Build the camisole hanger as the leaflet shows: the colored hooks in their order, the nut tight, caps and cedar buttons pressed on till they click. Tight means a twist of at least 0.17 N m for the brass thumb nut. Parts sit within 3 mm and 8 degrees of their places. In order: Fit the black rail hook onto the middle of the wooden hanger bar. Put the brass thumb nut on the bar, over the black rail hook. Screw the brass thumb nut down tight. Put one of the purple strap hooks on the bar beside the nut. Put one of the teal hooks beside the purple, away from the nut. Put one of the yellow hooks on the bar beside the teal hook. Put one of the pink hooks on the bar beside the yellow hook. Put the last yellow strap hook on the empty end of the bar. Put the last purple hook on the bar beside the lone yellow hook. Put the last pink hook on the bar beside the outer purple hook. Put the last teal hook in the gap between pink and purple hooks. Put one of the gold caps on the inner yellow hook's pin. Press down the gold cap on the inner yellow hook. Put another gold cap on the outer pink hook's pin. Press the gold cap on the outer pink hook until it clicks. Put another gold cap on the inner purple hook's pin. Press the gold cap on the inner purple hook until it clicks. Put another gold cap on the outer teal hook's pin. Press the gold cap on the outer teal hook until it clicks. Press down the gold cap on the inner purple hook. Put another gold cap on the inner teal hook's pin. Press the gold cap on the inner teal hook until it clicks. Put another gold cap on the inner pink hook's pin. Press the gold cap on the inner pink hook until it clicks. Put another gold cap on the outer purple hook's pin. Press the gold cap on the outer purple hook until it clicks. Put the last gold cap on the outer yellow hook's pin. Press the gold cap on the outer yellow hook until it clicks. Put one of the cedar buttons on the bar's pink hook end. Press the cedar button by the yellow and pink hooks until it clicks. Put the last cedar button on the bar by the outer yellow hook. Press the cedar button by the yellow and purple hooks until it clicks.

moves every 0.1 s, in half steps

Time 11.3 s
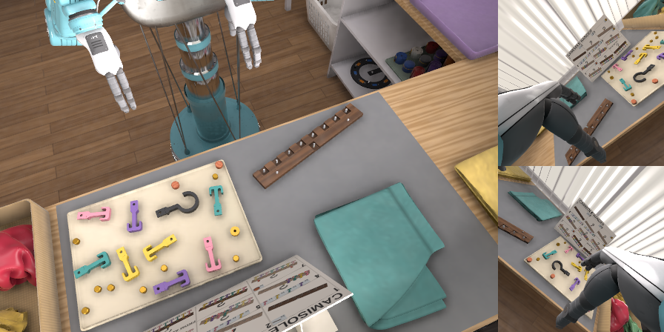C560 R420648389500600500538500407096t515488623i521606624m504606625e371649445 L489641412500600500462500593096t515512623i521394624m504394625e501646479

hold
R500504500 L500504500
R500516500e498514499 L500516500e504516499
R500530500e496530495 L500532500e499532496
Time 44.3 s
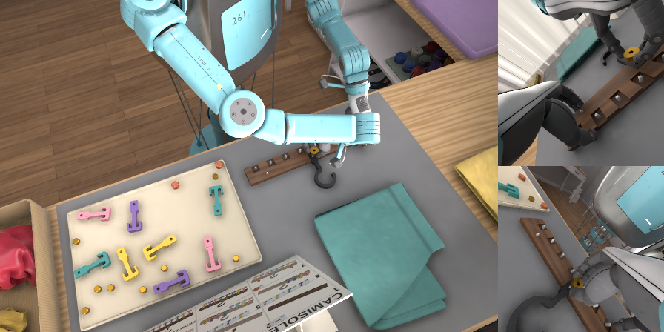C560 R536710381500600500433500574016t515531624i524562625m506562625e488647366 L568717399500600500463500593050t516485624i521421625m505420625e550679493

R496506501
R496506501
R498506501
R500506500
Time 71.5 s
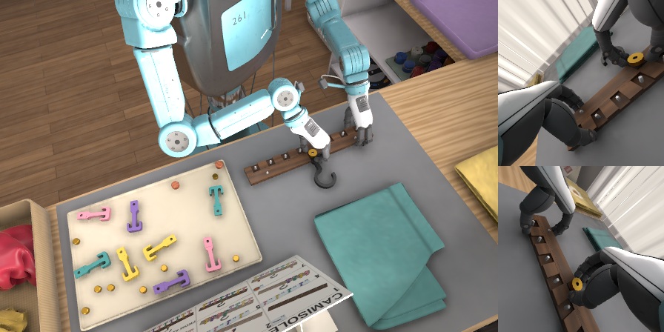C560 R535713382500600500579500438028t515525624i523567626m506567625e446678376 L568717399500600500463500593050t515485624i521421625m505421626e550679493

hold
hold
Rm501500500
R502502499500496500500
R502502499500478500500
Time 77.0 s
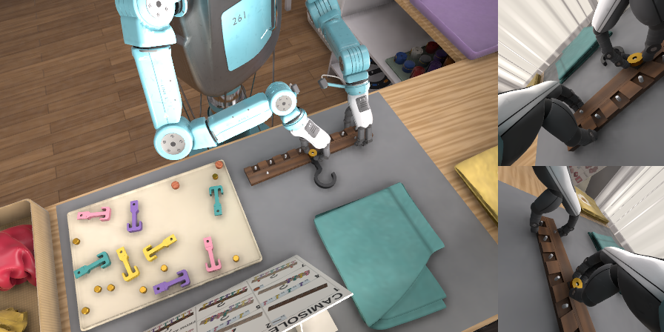C560 R535713382500600501583500444016t515530624i525561625m507562625e445677374 L568717399500600500463500593050t516486624i520421625m505421626e550679493

hold
hold
Rt504522492i497489496m499491496
Rt502509498i499495499m499496499
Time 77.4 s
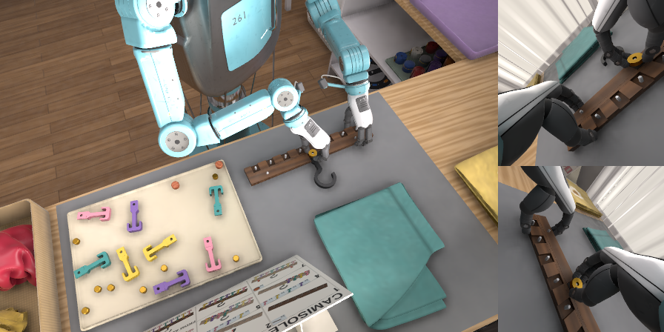C560 R535713381500600500579500438016t515530624i525561625m507562625e446678376 L568717399500600500463500593050t516486624i520421625m505421626e550679493

Rt500499500i500501500m500501500
Rt500499500
Rt500498500i500502500m501502500
Rt500498500i500502500m500502500
Rt500496500i500505500m500504500
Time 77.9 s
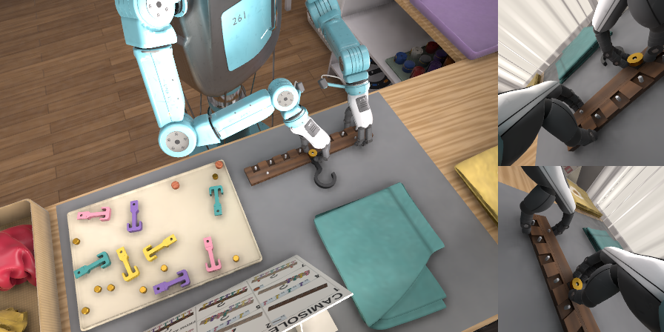C560 R535713381500600500579500439022t515527624i525564625m507565625e446678376 L568717399500600500463500593050t515486624i520421625m505421626e550679493

Rt500494500i499507500m500507500
Rt500496500m500506500
hold
hold
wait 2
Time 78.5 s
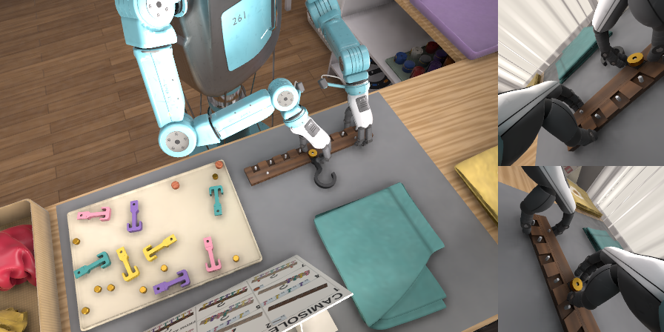C560 R535713382500600500579500439034t515523624i524571626m507571625e446678376 L568717399500600500463500593050t515486624i520421625m505421626e550679493

R500500500500484500500
R500500500500462500500
R501500498500434500500
R500500500500410500500
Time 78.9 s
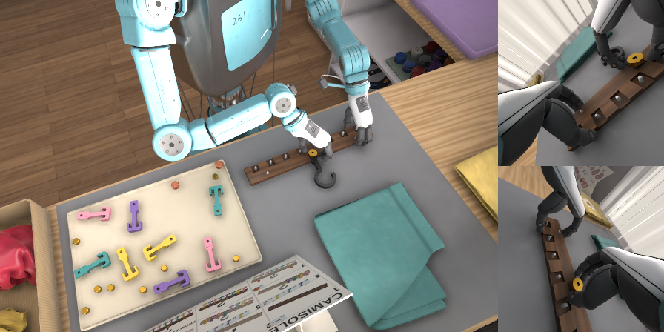C560 R536714382500600499592500462034t515523624i524571626m507571625e443674370 L568717399500600500463500593050t516486624i520421625m505421626e550679493

R500500500502398499500
R499500498502396499500
R499500496502396499500
R499500498502398501500
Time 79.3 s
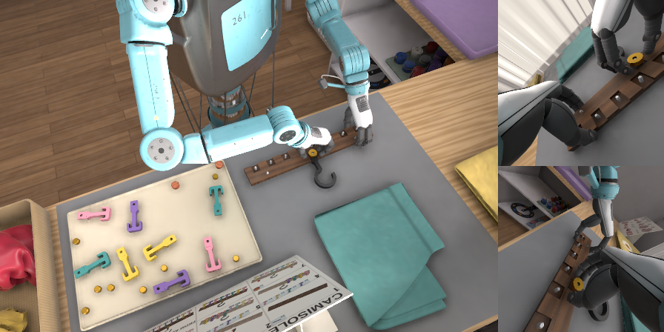C560 R535714382500600499593501536034t515523624i524571625m507571625e444661355 L568717399500600500463500593050t515486624i520421625m505421626e550679493

R501500498502398501500
R502498499502396499500i499500500
R501498502502394499500
R501498502500396500500
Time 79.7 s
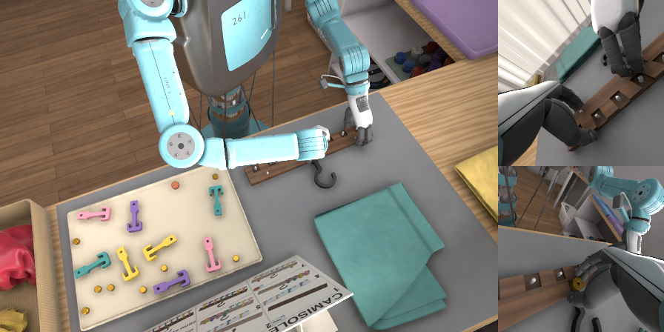C560 R535714381500600500543500590034t515522624i524571625m507571625e458655353 L568717399500600500463500593050t515486624i520421625m505421626e550679493

R500500500500396500500
R500500500501396502500
R500500500499396502500
R500500500498398501500
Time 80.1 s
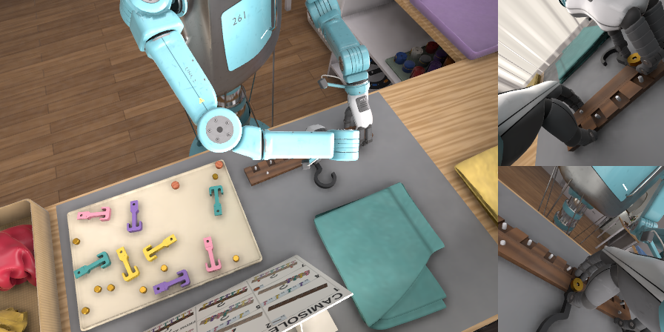C560 R535714381501600501469499595034t515522624i523571625m507571625e478650360 L568717399500600500463500593050t516486624i520421625m505421626e550679493

R500500500498412501500
R500498500499434502500
R500498500497462503500
R500500500498486501500
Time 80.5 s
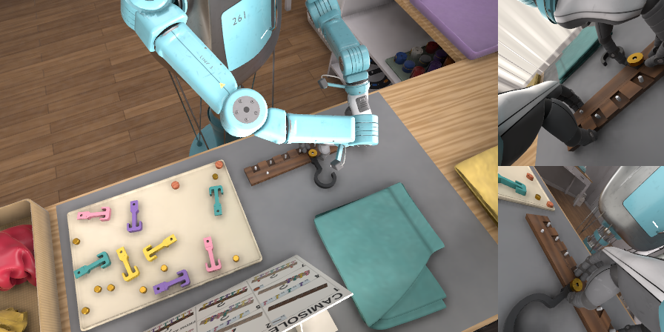C560 R535713382500600501428499569034t515522624i523571625m507571625e489647367 L568717399500600500463500593050t516486624i520421625m505421626e550679493

hold
Rt500501500i501498500m500498500
Rt500505500i501495500m500495500
Ri500495500
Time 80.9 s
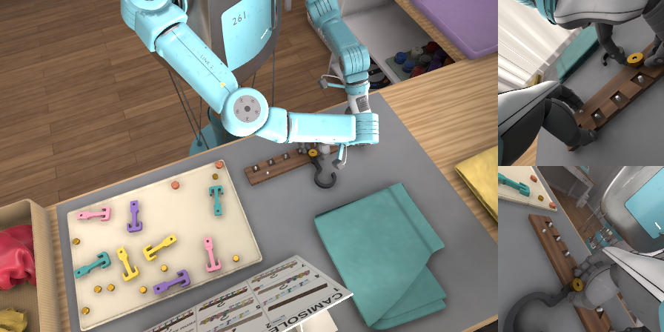C560 R535713381500600500427500568031t515524624i524569626m507569625e489647367 L568717399500600500463500593050t516486624i520421625m505421626e550679493

Rt500504500i500494500m500495500
Rt500504500i500494500m500495500
Rt500504500i500494500m500495500
Rt500499500i500494500m500495500
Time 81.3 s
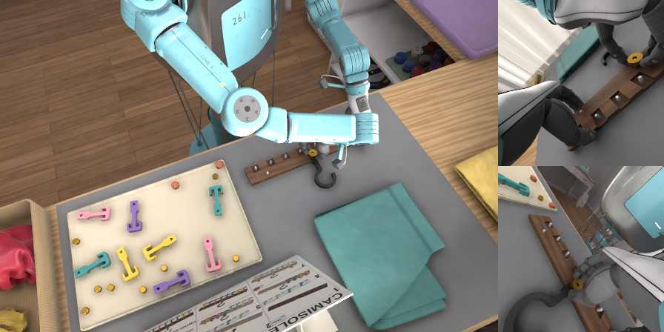C560 R535713381500600500427500568021t515528624i524563626m507564626e489647367 L568717399500600500463500593050t516486624i520421625m505421626e550679493

Rt501506499i499496499m499497499
Rt502517495i498492497m499493497
Rt503527491i498489496m499490495
Rt502526490i498489495
R500500500500516500500t502526491i498487495m499488495
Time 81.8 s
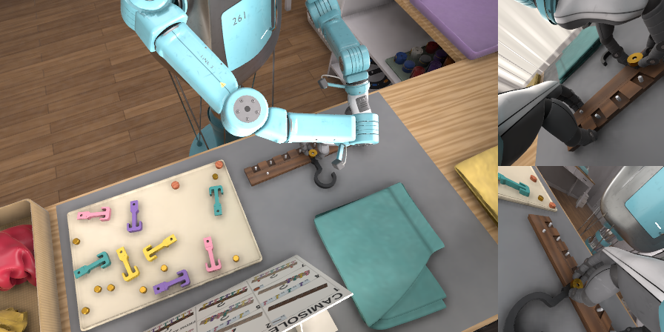C560 R535713381500600500427500568017t516530624i524561625m506562625e489647367 L568717399500600500463500593050t516486624i520421625m505421626e550679493

R500500500500538500500
R500500500500566500500e455510467
R500500500500590500500
R500500500500600500500
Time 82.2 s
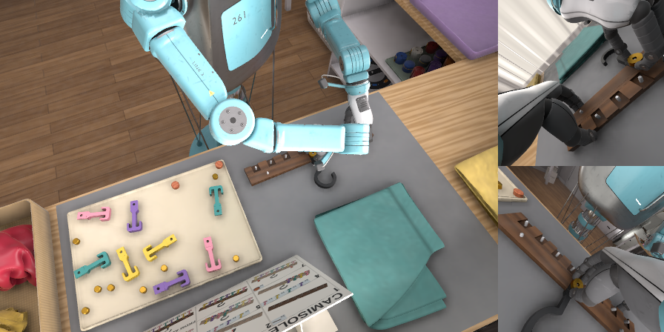C560 R535714381500600500464500593016t514530624i525560625m505562625e480650361 L568717399500600500463500593050t515486624i520421625m505421626e550678493

R500502500500602500500
R500502500500604500500
R500500500500604500500e402516469
R499500498500604500500
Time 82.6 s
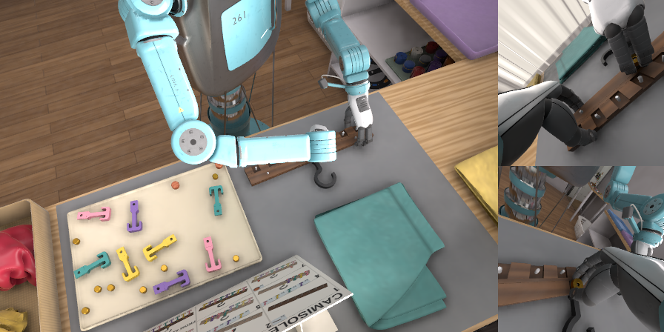C560 R535714381499600499539501592016t514530624i525560625m505562625e460655354 L568717399500600500463500593050t515485624i520421625m505421626e550679493

R499502498501604498500
R500500500501602498500
R498500501500600500500
R501502502500600500500 Lt501465491i501523495m499512497
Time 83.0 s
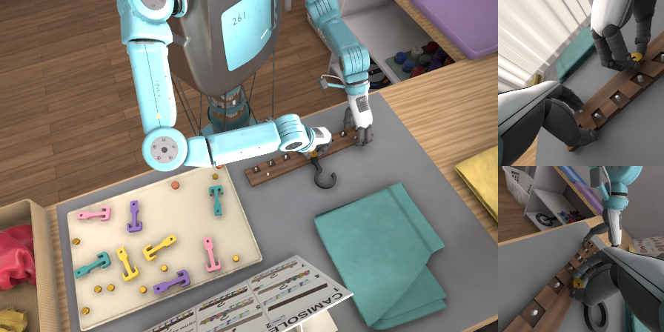C560 R535713381500600499587501549016t514531624i525560625m505562625e445658353 L567717399500600500463500593050t516485624i520421625m505421626e550679493

R501502502500602500500
R500500500500604500500
R501502498500604500500
R501502498500590500500
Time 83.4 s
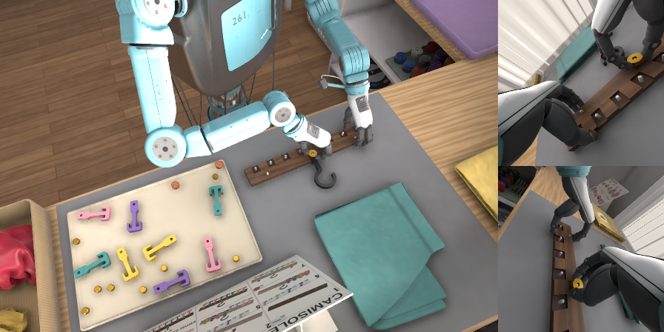C560 R536713382500600501595500468016t514531624i525560625m505562625e443670365 L567717399500600500463500593050t516485624i521421625m503421625e550679493

R499500498498570501500
R498500501498542501500
hold
R498500501499504502500
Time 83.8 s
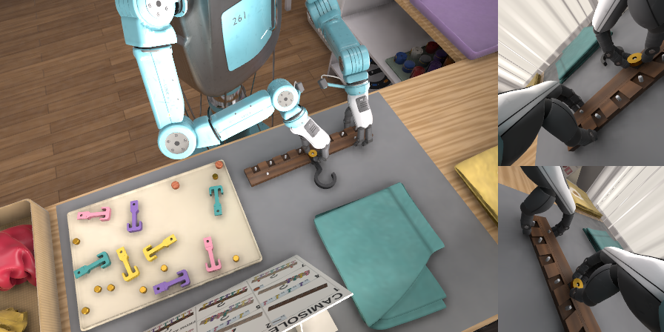C560 R536713382501600500579499439016t514531624i525560625m505562625e446676374 L567717399500600500463500593050t516486624i521421625m503421625e550679493

hold
hold
R499500498t504522492m500488495
Rt502510497i498494498m500495498
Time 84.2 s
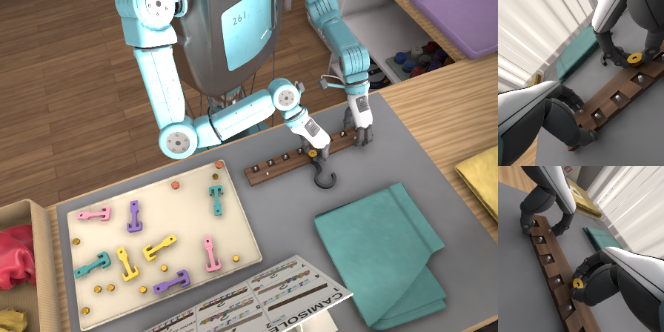C560 R535713382500600500579500438016t514531624i525560625m505562625e447676374 L567717399500600500463500593050t516486624i521421625m503421625e550679493

Rt499500500i500501500m500501500
Rt499499500i500501500
Rt500499500i500502500m500502500
Rt500499500i500502500m500502500
Rt500497500i500503500m500504500
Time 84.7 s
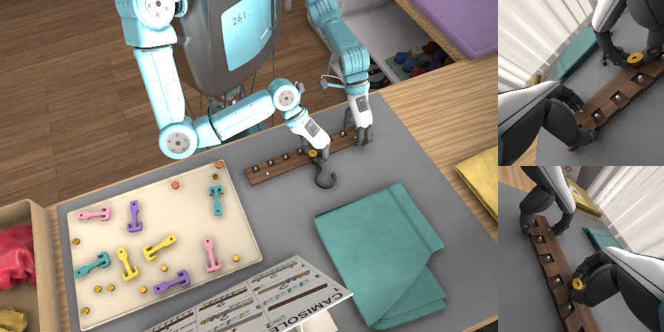C560 R535713381500600500579500438021t514528624i525563625m505564625e447676374 L567717399500600500463500593050t516486624i521421625m503421625e550679493

Rt500493500i500509500m500507500
Ri499509500m501506500
Rt501497500i499505500
hold
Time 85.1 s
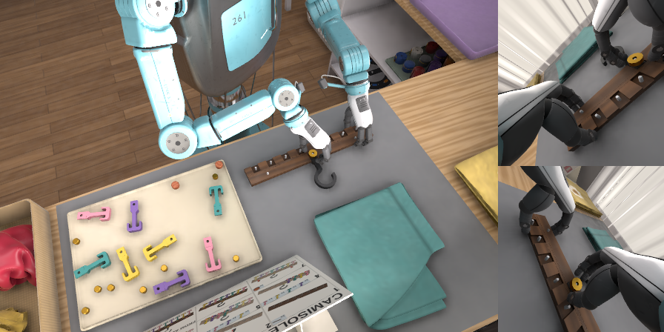C560 R535713381500600500579500438035t515522624i524572626m506571625e447676374 L568717399500600500463500593050t515486624i521421625m503421625e550679493

hold
R501502502
R501502502500484500500
R501500502500462500500
R502500499502436499500
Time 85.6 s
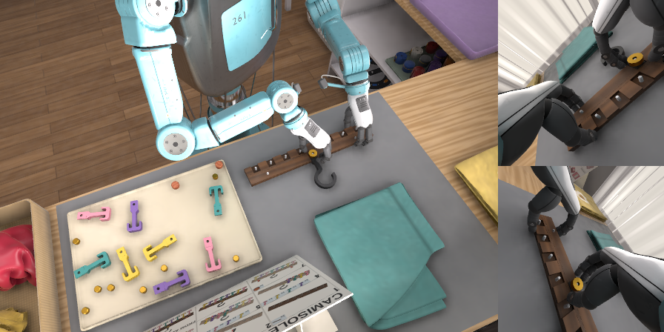C560 R535714382500600499586500449035t515522624i524572625m506571625e445675371 L568717399500600500463500593050t515486624i521421625m503421625e550679493

R500500500502414499500
R499500498502400499500
R499500498502396499500
R499500498502398499500
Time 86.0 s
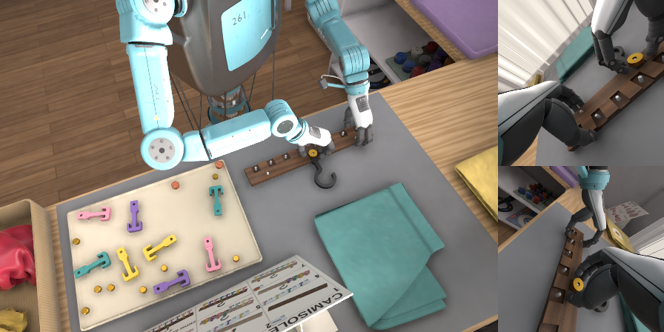C560 R535714382500600499599501516035t515522624i524572625m506571625e443663357 L568717399500600500463500593050t515486624i521421625m503421625e550679493

R499500498502400499500
R499500498502400499500
R502500499501398502500i500499500
R502500501501398502500
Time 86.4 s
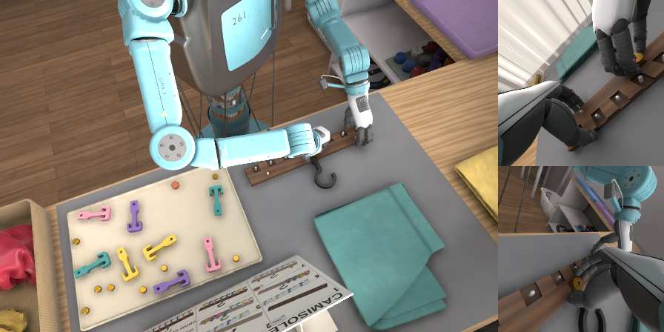C560 R535714381500600499563501578034t515522624i524571625m506571625e453654351 L568717399500600500463500593050t515486624i521421625m503421625e550679493

R501500502502396501500
R501500502502396499500
R501500502500396500500
R500500500498396501500
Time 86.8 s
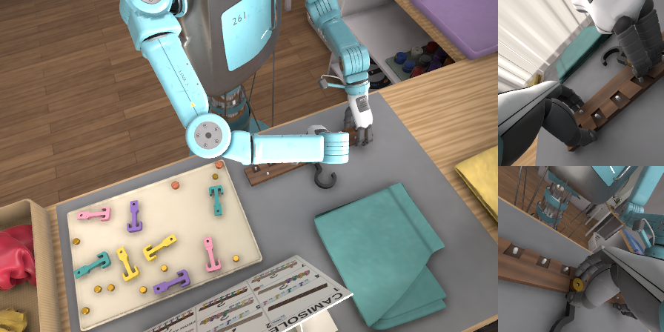C560 R535714382501600501491499600034t515522624i524571625m506571625e473651357 L568717399500600500463500593050t515486624i521421625m503421625e550679493

R500500500498396501500i500501500
R500498500498410501500
R500498500498430501500
R501500498498456501500
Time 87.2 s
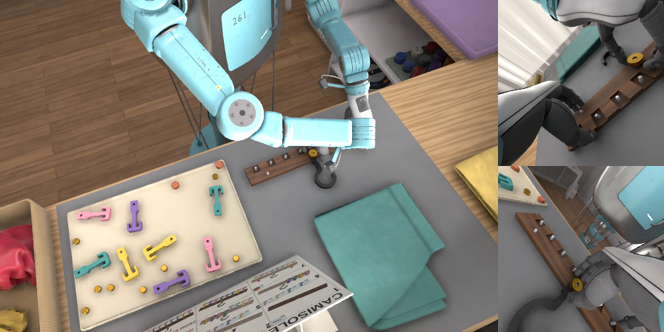C560 R535714382501600501433500574034t515522624i524571625m506571625e488647365 L568717399500600500463500593050t515486624i521421625m503421625e550679493

hold
R500500500498496501500
Ri500499500m500499500
Rt500505500i500495500m500495500
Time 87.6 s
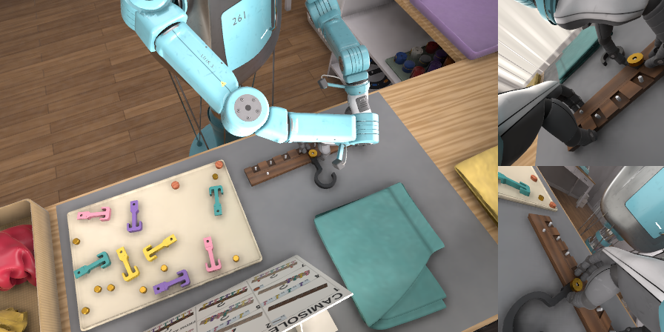C560 R536714381500600500427500568034t515522624i524571625m506571625e490646367 L568717399500600500463500593050t515486624i521421625m503421625e550679493

hold
Rt500505500i500495500m500495500
Rt500504500i500495500m500495500
Rt500504500i500495500m500495500
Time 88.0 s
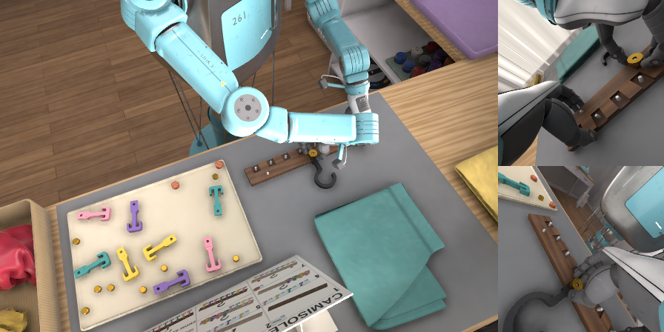C560 R536714381500600500427500568024t515527624i524566626m506566625e490646367 L568717399500600500463500593050t515486624i521421625m503421625e550679493

Rt500504500i500494500m500495500
Rt500501500i500499500m500499500
Rt501510497i499495498m500495497
Rt502520493i498491496m500491495 Li499523495m501512497
Rt502526490i498487495m499488494
R500500500500512500500i498488496
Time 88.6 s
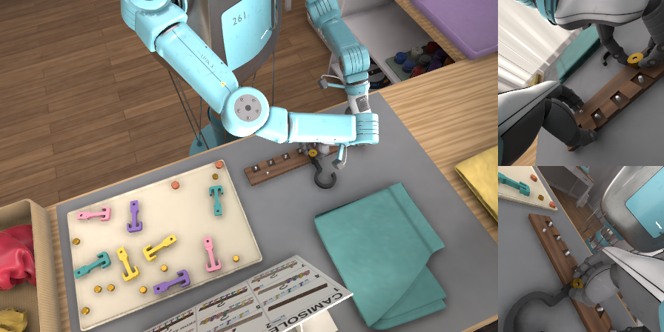C560 R536714381500600500428500569017t515531624i524562625m506562625e490646367 L568717399500600500463500593050t515486624i521421625m504421625e550679493

R500500500500534500500i498487496m499488495
R500500500500560500500e460508468
R500500500500584500500
R500500500500600500500
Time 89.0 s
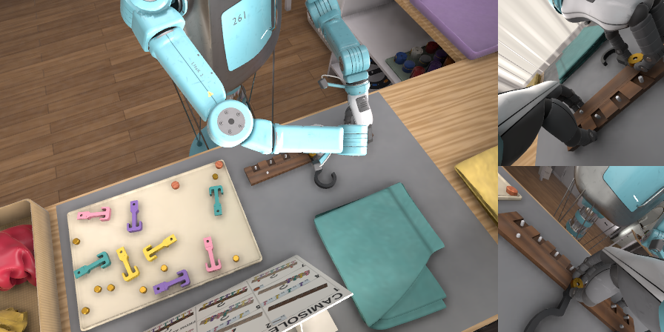C560 R536714381500600499469501595016t515531624i525562625m506562625e481649361 L568717399500600500463500593050t515486624i521421625m504421625e550679493

R500500500502604499500
R500500500502604499500e402520461
R500500500500604500500
R500500500500604500500
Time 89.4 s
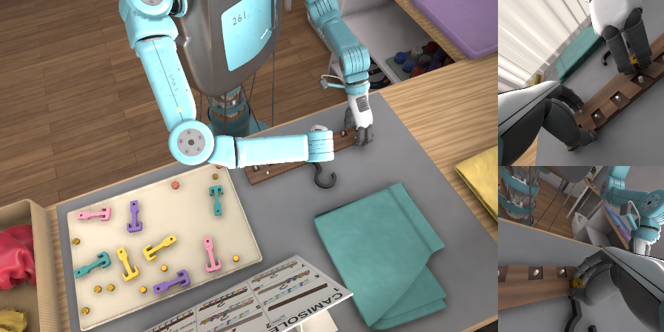C560 R535714381499600499535501594016t515531624i525562625m506562625e461653353 L568717399500600500463500593050t515486624i521421625m504421625e550679493

R500500500499604498500
R500500500501602498500e427520500
R501500502502598499500e439538521
R501500502502600499500
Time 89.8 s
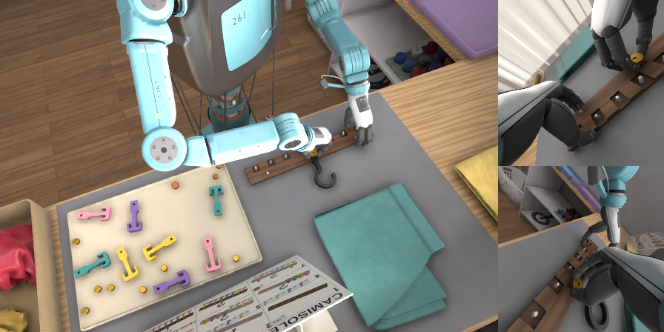C560 R535714382499600500593501537016t514531624i525561625m506562625e446658353 L568717399500600500463500593050t515486624i521421625m504421625e550679493

R500502500500602500500t505524491
R500500500500604500500
R502500499498606501500
R502500499498594501500
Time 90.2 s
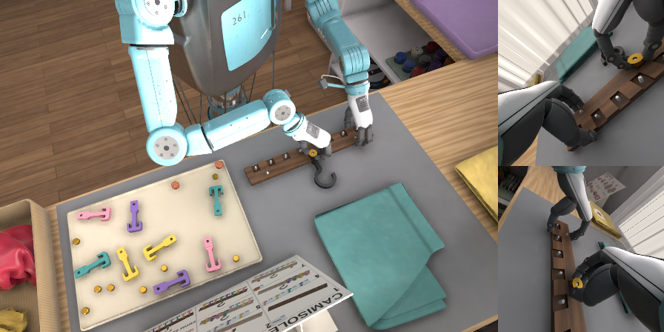C560 R535714382500600500593500463016t515531624i525562625m506562625e442670366 L568717399500600500463500593050t515486624i521421625m504421625e550679493

R500500500498574501500
R500500500498548501500
hold
Ri496487495
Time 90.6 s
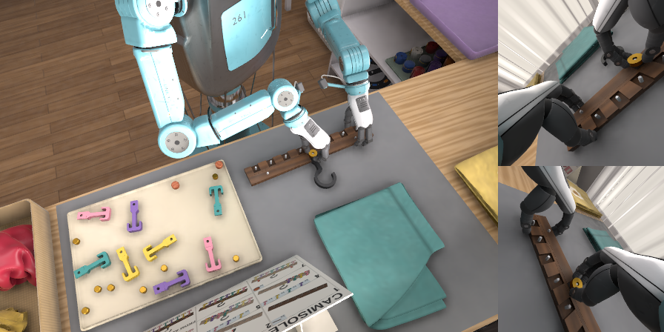C560 R535714382501600500579499439016t515531624i525562625m506562625e446677375 L568717399500600500463500593050t515486624i521421625m504421625e550679493

hold
Lt503465491
Rt502513497i499493498m500494498
Rt499500500i501500500m501500500
Rt500499500i501501500m500501500
Rt500499500i500502500m500502500
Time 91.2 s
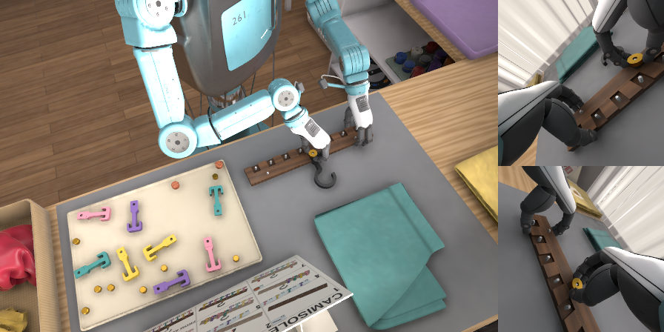C560 R536714381500600500579500439019t515529624i524563626m506562625e446677375 L568717399500600500463500593050t515486624i521421625m504421625e550679493

Rt500499500i500502500m500502500
Rt500498500i500503500m500503500
Rt500493500i500507500m500507500
hold
Rt500496500
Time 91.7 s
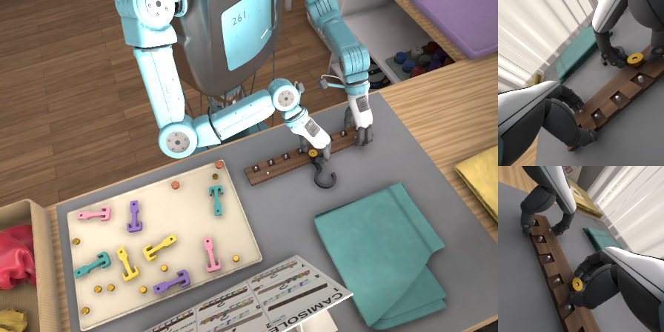C560 R536714382500600500579500439032t515523624i525570626m506570625e447677375 L568717399500600500463500593050t515486624i521421625m504421625e550679493

Ri499501500m501502500
hold
R500502500
R500502500500490500500
R500500500500470500500
R500500500500442500500
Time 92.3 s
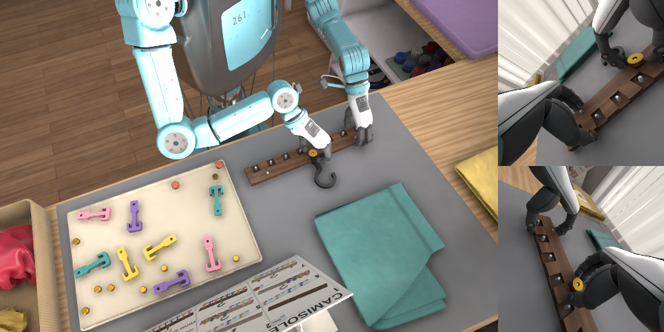C560 R536714382500600500582500443035t515522624i524571626m507571625e445675373 L568717399500600500463500593050t515486624i521421625m504421625e550679493

R500500500502416499500
R500500500502402501500
R500500500502398501500
R499500498502398499500
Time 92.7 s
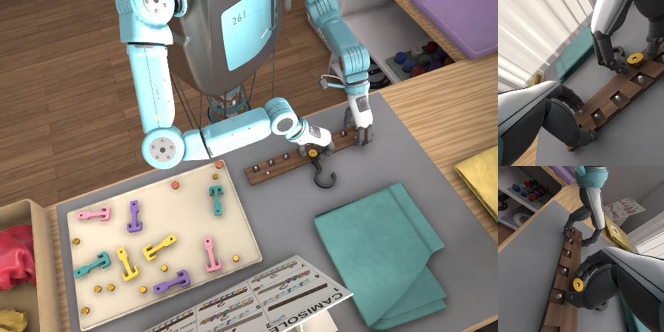C560 R536714382499600499599501511035t515522624i523571626m507571625e443664358 L568717399500600500463500593050t515486624i521421625m504421625e550679493

R499502498502398499500
R499502498502400499500
R499500498502398499500
R500500500501396502500i501501500
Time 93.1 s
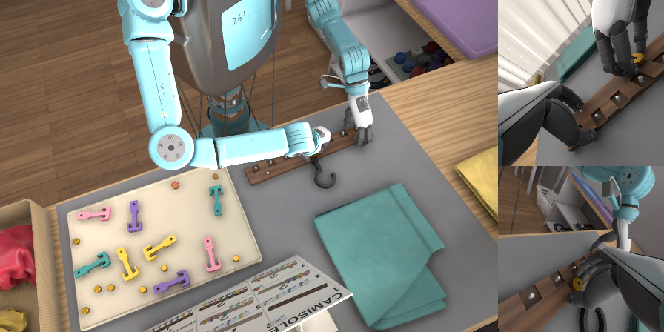C560 R535714381500600499573500569035t515522624i523571625m507571625e452655352 L568717399500600500463500593050t515486624i521421625m504421625e550679493

R500500500500396500500
R501500502500396500500
R500500500500396500500
R502500499499396502500
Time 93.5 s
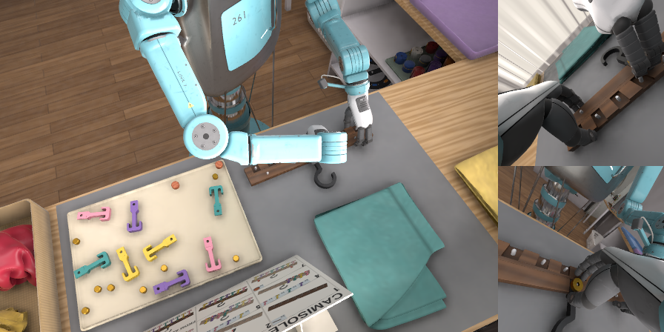C560 R535714381501600500505500600035t515522624i524572625m507571625e471652357 L568717399500600500463500593050t515486624i521421625m504421625e550679493

R502500499498396501500i500499500
R500500500498406501500
R500500500498426501500
R502500499498450501500
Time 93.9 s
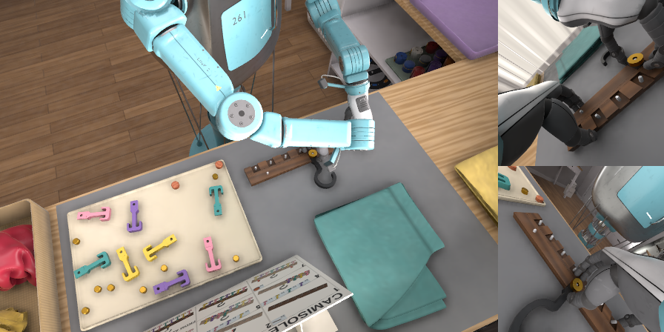C560 R535714381500600501434500575035t515522624i524571625m507571625e488647366 L568717399500600500463500593050t515486624i521421625m504421625e550679493

R500500500498476501500
hold
hold
Rt500505500i500495500m500495500
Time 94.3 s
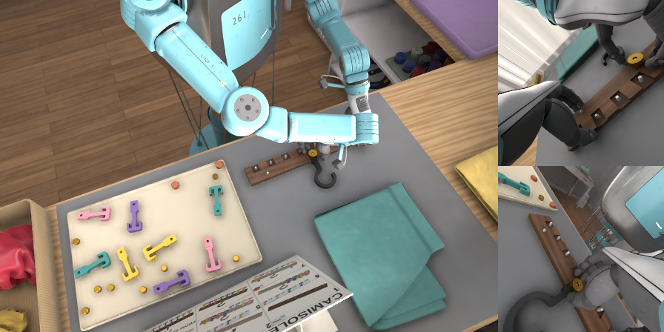C560 R535714381500600500427500568034t515522624i524571625m507571625e490647367 L568717399500600500463500593050t515486624i521421625m504421625e550679493

hold
Rt500505500i499494500m500495500
Rt500505500i499494500m500495500
Rt500504500i500494500m500495500
